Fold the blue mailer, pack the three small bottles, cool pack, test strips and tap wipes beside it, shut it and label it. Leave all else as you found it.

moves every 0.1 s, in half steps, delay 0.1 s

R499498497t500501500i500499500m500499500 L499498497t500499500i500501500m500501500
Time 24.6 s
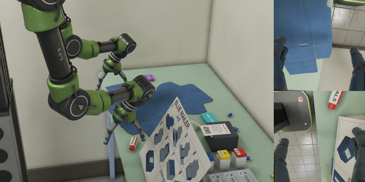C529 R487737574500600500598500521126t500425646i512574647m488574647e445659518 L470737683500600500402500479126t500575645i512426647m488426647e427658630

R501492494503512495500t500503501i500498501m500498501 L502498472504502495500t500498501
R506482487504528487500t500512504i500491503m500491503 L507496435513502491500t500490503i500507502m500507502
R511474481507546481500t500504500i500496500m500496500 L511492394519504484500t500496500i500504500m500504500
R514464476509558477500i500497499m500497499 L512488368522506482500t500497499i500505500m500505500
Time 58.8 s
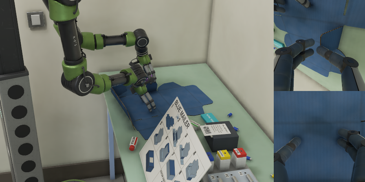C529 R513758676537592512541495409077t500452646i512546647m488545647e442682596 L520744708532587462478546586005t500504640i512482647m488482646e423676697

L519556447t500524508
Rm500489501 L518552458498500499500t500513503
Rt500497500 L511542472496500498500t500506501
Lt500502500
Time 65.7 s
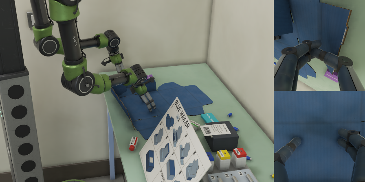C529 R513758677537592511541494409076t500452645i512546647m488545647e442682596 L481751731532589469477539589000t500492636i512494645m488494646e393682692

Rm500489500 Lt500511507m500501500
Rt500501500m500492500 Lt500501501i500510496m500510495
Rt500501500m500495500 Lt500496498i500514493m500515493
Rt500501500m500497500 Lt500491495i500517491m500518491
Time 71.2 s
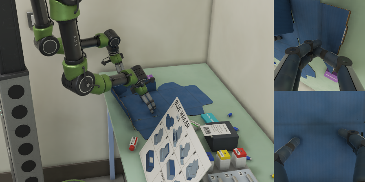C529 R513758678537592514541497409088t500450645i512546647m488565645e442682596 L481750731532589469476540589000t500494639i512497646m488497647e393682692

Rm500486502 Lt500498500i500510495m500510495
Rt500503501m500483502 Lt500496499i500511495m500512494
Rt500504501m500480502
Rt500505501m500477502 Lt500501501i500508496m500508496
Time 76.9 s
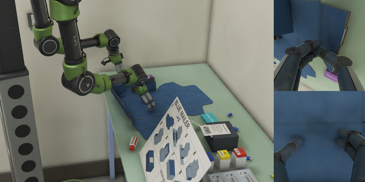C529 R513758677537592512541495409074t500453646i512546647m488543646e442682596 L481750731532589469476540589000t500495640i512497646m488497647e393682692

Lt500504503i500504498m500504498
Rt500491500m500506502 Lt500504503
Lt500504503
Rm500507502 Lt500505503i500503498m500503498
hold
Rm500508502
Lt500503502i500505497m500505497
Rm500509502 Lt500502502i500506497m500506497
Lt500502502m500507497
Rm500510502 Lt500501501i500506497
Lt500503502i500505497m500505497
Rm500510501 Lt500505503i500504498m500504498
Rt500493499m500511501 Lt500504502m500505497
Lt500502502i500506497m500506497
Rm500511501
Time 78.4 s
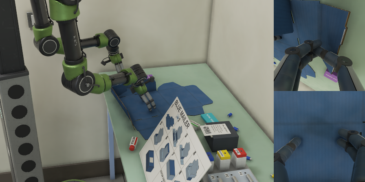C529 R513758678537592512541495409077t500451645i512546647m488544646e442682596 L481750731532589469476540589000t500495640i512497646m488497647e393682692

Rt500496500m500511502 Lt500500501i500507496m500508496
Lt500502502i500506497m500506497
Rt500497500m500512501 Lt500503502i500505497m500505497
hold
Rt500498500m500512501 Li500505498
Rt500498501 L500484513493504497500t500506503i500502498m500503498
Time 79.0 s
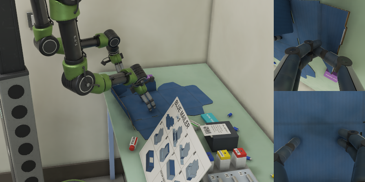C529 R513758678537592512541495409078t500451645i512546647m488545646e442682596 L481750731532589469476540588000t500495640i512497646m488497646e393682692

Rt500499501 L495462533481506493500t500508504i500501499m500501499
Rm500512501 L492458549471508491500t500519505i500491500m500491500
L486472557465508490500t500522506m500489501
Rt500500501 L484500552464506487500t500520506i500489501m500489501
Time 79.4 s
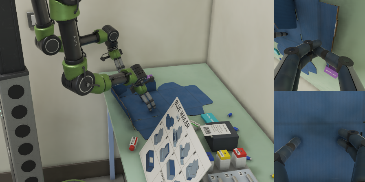C529 R513758678537592512541495409078t500451645i512546647m488546646e442682596 L480745737535583456481552583000t500505642i512493646m488492646e396682695

L482520542466504488500t500512504
L490534517470504488500t500508501i500492501m500492500
L501540494477504491500t500507500i500494500m500494500
Rt500501500 L511542472487504494500t500507500i500492500m500492500
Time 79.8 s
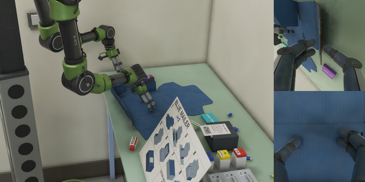C529 R513758678537592512541496409077t500452646i512546647m488546646e442682596 L477748741538571441487567573020t500519646i512483647m488482647e400681701

L515540463496502498500t500499500i500500499m500501500
Rm500511502 L516528461505500503500i500502500
L514514467513500504500t500498500i500502500m500503500
L510502474520498505500t500494500i500505500m500505500
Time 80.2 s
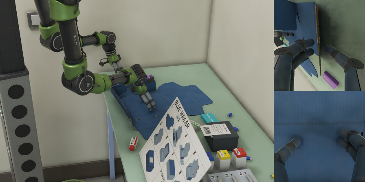C529 R513758678537592512541495409077t500452646i512546647m488547647e442682596 L480754736538572441488567573020t500519646i512482647m488483647e399681700

L508494479523498507500t500498499i500501499m500502499
Rt500501500 L505492485520498505500t500490497i500507498m500507498
Rm500511501 L504494491512498503500t500499500i500501500m500501500
Lt500492497i500505498m500506498
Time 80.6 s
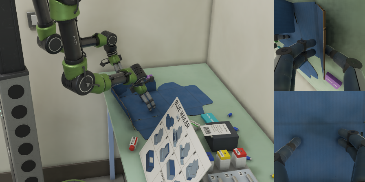C529 R513758678537592511541495409077t500452645i512546647m488546647e442682596 L480753734536578449485559580010t500513644i512486645m488487646e397682696

Rt500502500 Lt500488494i500509496m500510496
Lt500482491i500513495m500514494
Lt500481490i500515494m500515493
Rt500502501 Li500516494
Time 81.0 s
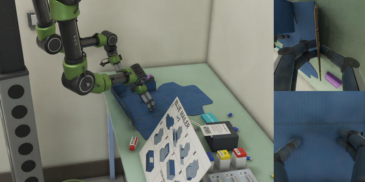C529 R513758678537592511541495409077t500452645i512546647m488547647e442682596 L480753734536579450485558580000t500507642i512490644m488493644e396682696

Rm500510501 Li500516493m500514494
Lt500483491i500517493
L503500499
Rt500503501
hold
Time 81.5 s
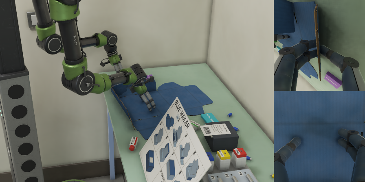C529 R512758678537592512541495409077t500452646i512546647m488547647e442682596 L480753734536579450485558580000t500507642i512491645m488494644e397682696

hold
Rt500503500m500509500
hold
L502498496
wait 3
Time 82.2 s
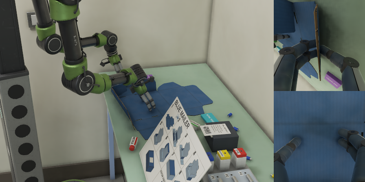C529 R513758678537592512541496409077t500452645i512546647m488547646e442682596 L480752734536579450485558580000t500507642i512491645m488494644e396682696

Rm500508502 L503492495511498505500
Rt500504501 L504484491520494510500
L508472484529492514500t500482490i500517492m500514493
L511462477533492514500
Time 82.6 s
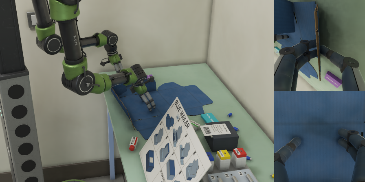C529 R513758678537592512541495409077t500452645i512546647m488547646e442682596 L480751733535583456482552583000t500507642i512491645m488494644e395682694

Rm500507502 L516450468536492513500
L516442461538492514500
Rt500504500 L520438454536492513500
L521436448536492513500
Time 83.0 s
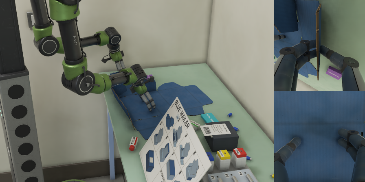C529 R513758678537592512541495409077t500452646i512546647m488547647e442682596 L482744729529592475474533591000t500507642i512492644m488493644e392682691

Rt500505500 L522440440534492512500
L525444434532492511500m500516492
L528454427531492510500
L529462421527494508500
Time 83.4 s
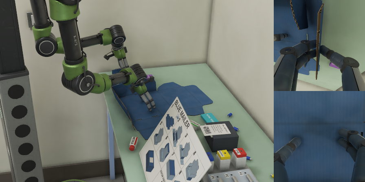C529 R513758678537592512541495409077t500452645i512546647m488547647e442682596 L485735720524597494469513594000t500507642i512492644m488493645e394682691

L530470419525496508500
Rm500506501 L530478423522498506500
L525486439513500504500
L517494459t500486493i500511494m500514493
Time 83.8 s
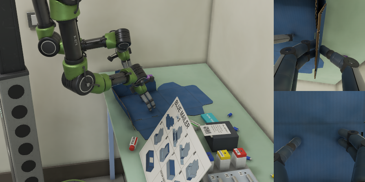C529 R512758678537592512541495409077t500453645i512546647m488547646e442682596 L490731708520598508466499594000t500507642i512493644m488493645e400682690

Rt500505501 L505492489498500499500t500495498i500504498m500505498
Rm500504502 L494490522492498498500t500501500i500499500m500499500
L480490555487494496500t500502500i500498500m500498500
L471496579482490491500t500499499i500500499m500501499
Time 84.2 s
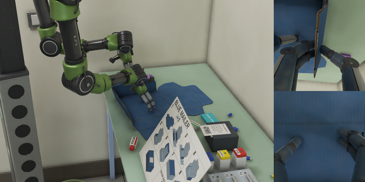C529 R513758678537592512541495409076t500453646i512546647m488548646e442682596 L490730707520598508466499594001t500509643i512492645m488491646e399682690

Rm500504502 L462502593482486487500t500500499i500499499m500500499
Rm500503502 L461500595480482482500t500506500i500494501m500493500
L466488586483474476500t500519502i500483502m500481500
R495528487 L473474571483468470500t500510502i500493502m500491501
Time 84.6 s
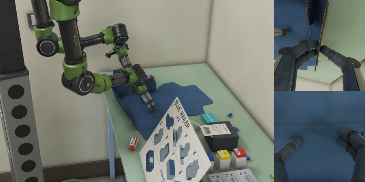C529 R513758678537592512541495409076t500453646i512546647m488548646e442682596 L485730721527596499459513590008t500513643i512488645m488487645e392682691

R496510485m500502502 L484464543482460465500t500512502i500488501m500489501
R498488481501496503500t500503500i500502500m500504502 L498460514475452459500m500495501
R498468468497482492500t500502500 L510460483469446454500t500514501i500486501m500488501
R502448454493464477500t500498500i500503500m500506500 L519464460463442453500t500504500i500495500m500496500
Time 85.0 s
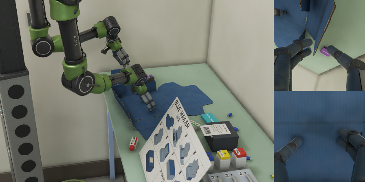C529 R512758676536593512543495410075t500456646i512546647m488549648e441682594 L483724728546588496444533576035t500527645i512475646m488474647e386682689

R506434436487444463500t500495500m500500499 L524472445458438453500t500509500i500490500m500491500
R508434419480432453500t500494500i500503500 L527484435452434457500t500503500i500496500m500496500
R510438405475422450500m500499499 L530498432449430462500t500506500i500493500m500493500
R513444395471418449500t500496500i500503500m500501499 L532512433445426467500i500496500m500496500
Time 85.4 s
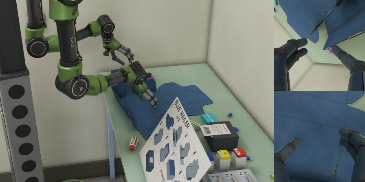C529 R514747666550585519565478427082t500451646i512549647m488550647e432682587 L488720719569573498435562544052t500535645i512466647m488466647e380682687

R512450391471416450500 L533524436444422473500t500504500i500496500m500496500
R510456387468416451500t500496500i500503500m500503500 L530532437441420479500t500504500i500496500m500496500
R503464386466416455500m500502500 L528538438439418484500
R497470390464416459500t500497500i500503500m500503500 L526542441436416489500t500503500i500497500m500497500
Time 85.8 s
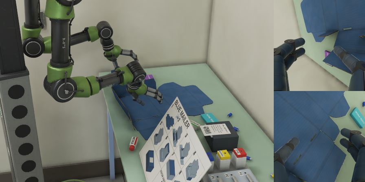C529 R517740651559575530579452462087t500448646i512551647m488551647e424681583 L494722711577563507437577500060t500539645i512462647m488462647e378682687

R490480396464416463500 L526546446436412496500
R481492405465416467500t500497500i500503500m500503500 L529548449436412500500t500502500i500497500m500497500
R469504416466416470500 L528550451434410504500t500502500i500498500
R460514432467414475500t500497500i500503500m500503500 L529552454433410506500t500503500i500497500m500497500
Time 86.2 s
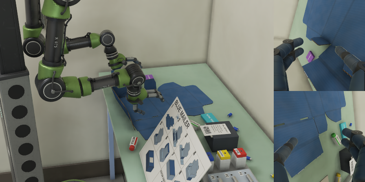C529 R515736633556568547571431516094t500444646i512555647m488555647e414679583 L499730702571566524457568440067t500542645i512459647m488459647e381682689

R446524454474412481500 L527552458433412510500t500502500i500498500
R436530476480412486500t500497500i500503500m500503500 L525552461432412512500t500502500i500497500m500498500
R426534502489414490500 L524552463433416515500i500498500
R422536520496418494500t500497500i500503500m500503500 L523552467437420516500t500502500i500498500m500498500
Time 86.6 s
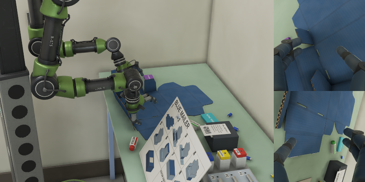C529 R507739627537570561545429554099t500441646i512558647m488558647e410678584 L503739695554579529494538408072t500545645i512456647m488456647e389682690

R424532534501424494500 L518556471443430517500t500502500m500498500
R430526540505432494500 L513560477450440516500
R445518531503444493500 L508564484466458510500i500499500
R464510520502456492500 L503566490481474507500
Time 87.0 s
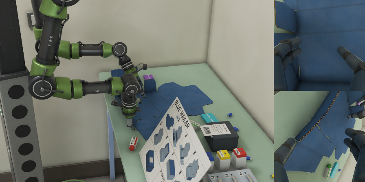C529 R494744633512569571517428567104t500439646i512560647m488560647e408678583 L506748691536591520529509405075t500547645i512455647m488455647e396682690

R480504508499470493500 L498562495
R489502504498482495500 L496554498
L498544499
L499536502
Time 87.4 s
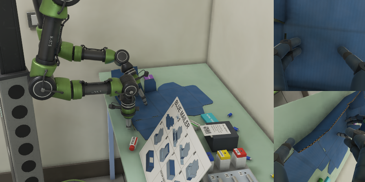C529 R491745635502569572503428569104t500439646i512560647m488560647e409678582 L506758690533593517536505407075t500547645i512454647m488454647e398682691

L496532503
L496532503
R504500502500500500500 Lt500502501
Lm500502501
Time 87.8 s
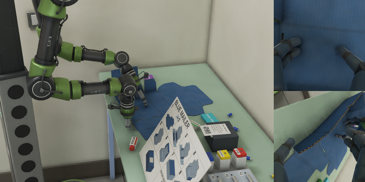C529 R490745634502569572502428569104t500439646i512560647m488560647e409678582 L507758689534592517536504407075t500546645i512454647m488452646e399682691

Lt500503501
Lm500503502
Lm500504502
Lt500504502
R506502505 Lm500504503
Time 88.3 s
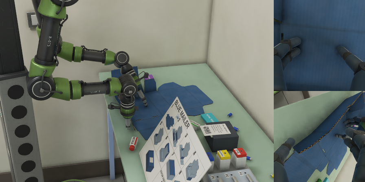C529 R490745634502569572501428569104t500439646i512560647m488560647e409678582 L507758689534593517536504407075t500546645i512454647m488452645e399682691

hold
Lt500505501m500505503
R505502503
hold
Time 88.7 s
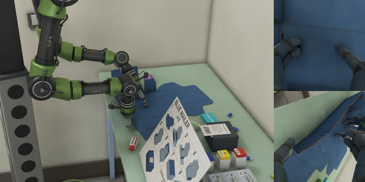C529 R490745635502569572502428569104t500439646i512560647m488560647e409678582 L506758689534593517536504407075t500546646i512454647m488453647e399682691

L496534503t500505500
hold
R513502506 Lt500506500
R538506518500496500500
R560506531501492498500 Lm500505501
R573500542501488498500
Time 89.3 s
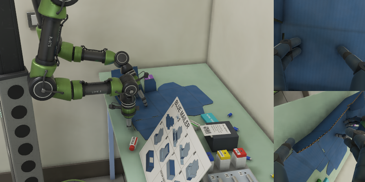C529 R493746636501569572501428569104t500439646i512560647m488560647e414679583 L506758690534592518537505407075t500547646i512454647m488454647e399682691

R571492547500484500500t500503500i500496500m500496500
R562490552503480499500t500499500
R548490556505478498500i500496500m500491500
R529492560511476496500i500496500m500496500
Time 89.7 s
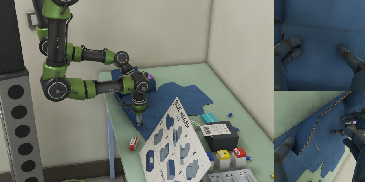C529 R503744643495568573494427568101t500439646i512557647m488556647e426682586 L506758690534592517536504407076t500547645i512454647m488454646e399682691

R512494563517474497500t500499500i500490500m500492500
R493500561521472497500t500499500i500490500m500496500 Lt500506500
R479506557526472497500i500492500m500491500
R466516548529476496500i500495500m500496500
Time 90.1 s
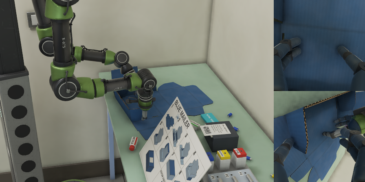C529 R504743653486562577483422560095t500436646i512547647m488549647e431682588 L506758690534593518536504407076t500547645i512454647m488454646e399682691

R457522539529478496500t500499500i500495500m500491500 Lt500506501
R450528531519478498500i500495500m500496500
R451528523508480502500i500495500m500496500
R459524516499484506500i500495500m500496500
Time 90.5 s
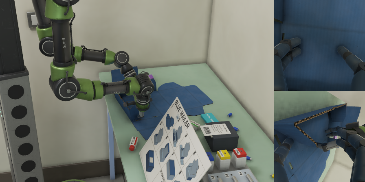C529 R497746659476552582474415546087t500438646i512542647m488542647e430682587 L506758690534592517536504407076t500547646i512454647m488454646e399682691

R478518509495490506500t500502500m500496499 Lm500505502
R510502498496496505500t500512500i500489498m500488498
R544486488494500499500t500515500i500487498m500486498
R577474477489502495500t500526498i500480496m500479496
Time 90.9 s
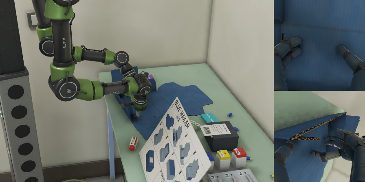C529 R494747660471554579472416547069t500448647i512534646m488534646e431682588 L506758690534592517536504407076t500547646i512454647m488454646e399682691

R598470467479504492500t500521497i500483497m500484497
R602478449471508495500t500522494i500488497m500488497
R605488437465512494500t500496500i500508503m500509503 Lt500506500
R610504437465514490500t500499501 Lm500504502
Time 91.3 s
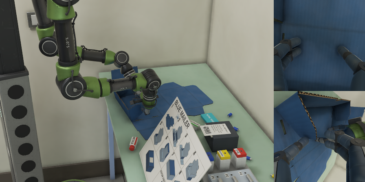C529 R508743654476563574471423556024t500475643i512516643m488516642e439682591 L506758690534593517536504407076t500547646i512454647m488454646e399682691

R616518447465512485500t500501502i500506503m500506503
R623530461466510479500t500504500m500499501
R626540474467506475500t500508501i500496501m500496501
R626546483471504473500t500504500i500496500m500496500
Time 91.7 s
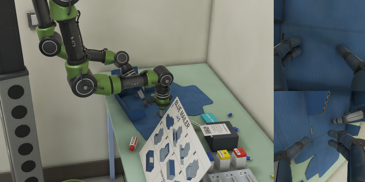C529 R527746645486577562469437571034t500473645i512524646m488524646e451681595 L506758690534593518536504407076t500547646i512454647m488454646e399682691

R613544492475500474500t500505500i500495500m500496500
R579532498483500481500t500502500i500499500m500499500 Lt500507500
R542518500t500509497i500494498m500494498
Rt500501500i500499500m500499500
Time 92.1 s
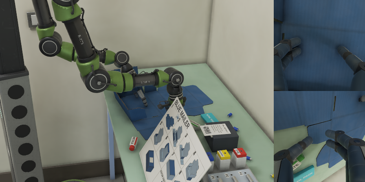C529 R543752643496586552462451579025t500478645i512520646m488520646e460679599 L506758690533593518536504407076t500547645i512454647m488454646e399682691

Rt500508497i500493498m500494498
Rt500498501i500501501m500501501
Rt500506498i500496499m500496499
Rt500497501i500502501m500502501
Rt500497502m500501501
R503504499t500496502
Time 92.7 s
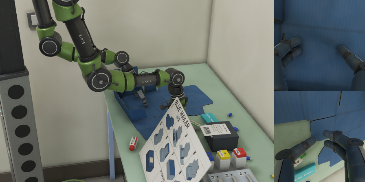C529 R544753643498586551462452579015t500484644i512516646m488517646e460679599 L506758690534593518536505407076t500547645i512454647m488454646e399682691

hold
hold
hold
R501518503
R499530506
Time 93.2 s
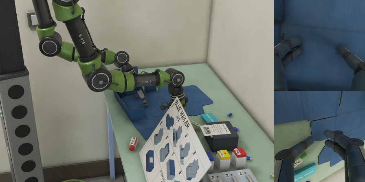C529 R544753643498586551462452579020t500481645i512517646m488518647e460679599 L506758690534593518536505407076t500547645i512454647m488454646e399682691

R501534507498500499500
R502526505
R501518507
R499510511
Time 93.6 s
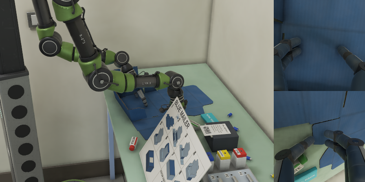C529 R544757644498586550462453579019t500482645i512517646m488518647e461679600 L506758690534593518536505407076t500547645i512454647m488454646e399682691

R495508515
R493506519t500497501
R494506517
R494506517
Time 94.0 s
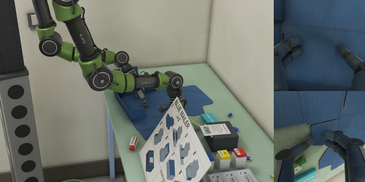C529 R543757645499587550461454580019t500481645i512517646m488518647e461679600 L506758690534593518536505407076t500547645i512454647m488454646e399682691

R496506513501500503500t500499501 Lm500504502
R497504512t500500501
R497502510
R497498510t500502501
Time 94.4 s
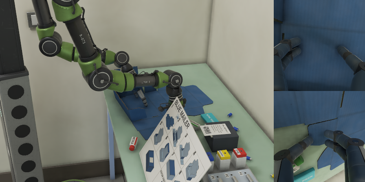C529 R543756646499587549462454580023t500478646i512517646m488518647e461679600 L506758690534592518537505407076t500547645i512454647m488454647e399682691

R497488510t500504500
R497480510 Lt500508501
R498468513t500508498
R497460516t500509498
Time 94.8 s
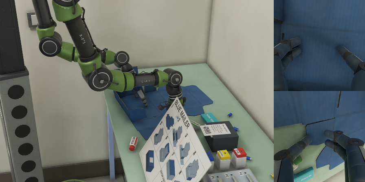C529 R543754647498587549462454580026t500475647i512517646m488518647e460679600 L507758690533593518537505407075t500547645i512454647m488454647e399682691

R493454523t500510497
R492454530t500512497
R490458535t500512496
R488466539t500512496
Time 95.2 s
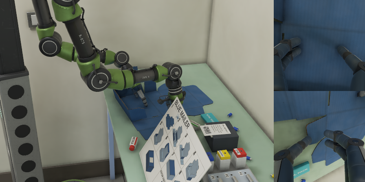C529 R542746649499587549462454580024t500477647i512517646m488518647e459679601 L506758690534593517536504407075t500546646i512454647m488453647e399682691

R486482542t500511497 Lt500509500m500505502
R485498546
R480510555t500503500
R474516568t500497502
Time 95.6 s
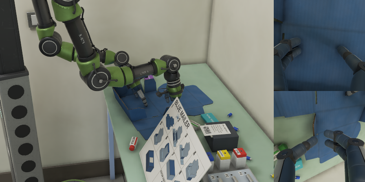C529 R540741655499587550462454580008t500492641i512517646m488518647e459679602 L506758690534592518537504407076t500547646i512454647m488454647e399682691

R471526575t500491505
R467534577t500485507 Lm500504501
R467544573t500480508
R472552564t500476509
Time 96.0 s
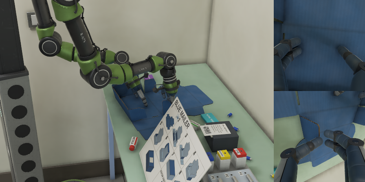C529 R536743667499586551462453579003t500498639i512517646m488518647e459678606 L506758690534592518537505407076t500548646i512454647m488455647e399682691

R479556554t500477507
R487548545t500487503 Lt500507500m500502502
R492540531t500493501
R497524516502500501500t500498500 Lt500507499
